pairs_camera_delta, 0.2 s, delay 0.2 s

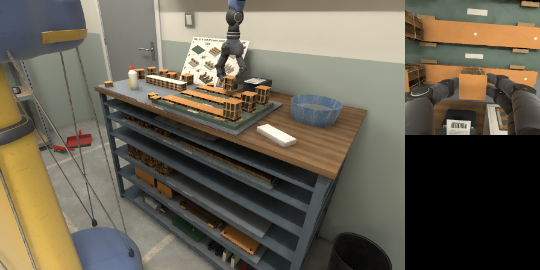R 135 -276 1106, -2 89 46, -78 -30 55, 50, tips 0 -37 176, 15 36 178, -15 36 178. Base. Camera 1267, 1 -89 -46

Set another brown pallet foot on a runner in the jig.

position x=+0 y=+14 z=+7 rotation rx=+0.0 ry=+0.4 rz=+0.3 grip=-15 thumb thumb_x=+0 thumb_y=+16 thumb_z=-4 index index_x=+0 index_y=-13 index_z=-3 middle middle_x=+0 middle_y=-13 middle_z=-3 | base forward=+0 left=+0 turn_left=+0.0
